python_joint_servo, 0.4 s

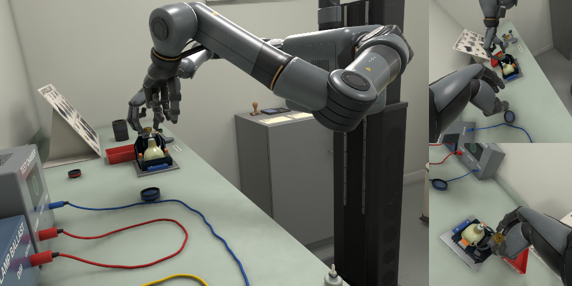R joints 78 88 -78 125 66 -56 58, 582 -223 120, -1 0 -100, 99 12 -1, 33, tips 17 22 123, 26 71 124, 6 71 125, -13 40 66. L joints 63 40 -30 97 88 -89 -20, 582 37 188, 0 0 -100, -17 99 0, 30, tips 17 -24 123, 26 -70 125, 6 -71 125, -13 -40 67. Torso joints 579. Base. Camera 794 788 322, -38 -89 -26, -90 42 -10
right.servo_j([1.361, 1.534, -1.365, 2.180, 1.160, -0.972, 1.020])
right.gripper.move(0.033)
right.move_thumb(0.017, 0.022, 0.123)
right.move_index(0.026, 0.071, 0.124)
right.move_middle(0.006, 0.071, 0.125)
right.move_ring(-0.013, 0.040, 0.066)
left.servo_j([1.099, 0.690, -0.524, 1.691, 1.540, -1.552, -0.343])
left.gripper.move(0.030)
left.move_thumb(0.017, -0.024, 0.123)
left.move_index(0.026, -0.070, 0.125)
left.move_middle(0.006, -0.071, 0.125)
left.move_ring(-0.013, -0.040, 0.067)
torso.move(0.579)
base.move(0.000, 0.000, 0.000)

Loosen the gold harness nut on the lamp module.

right.servo_j([1.406, 1.257, -1.355, 2.100, 1.058, -1.651, 1.939])
right.gripper.move(0.018)
right.move_thumb(0.017, 0.032, 0.123)
right.move_index(0.025, 0.062, 0.124)
right.move_middle(0.006, 0.061, 0.125)
right.move_ring(-0.013, 0.041, 0.066)
left.gripper.move(0.031)
left.move_thumb(0.017, -0.023, 0.123)
left.move_index(0.025, -0.071, 0.125)
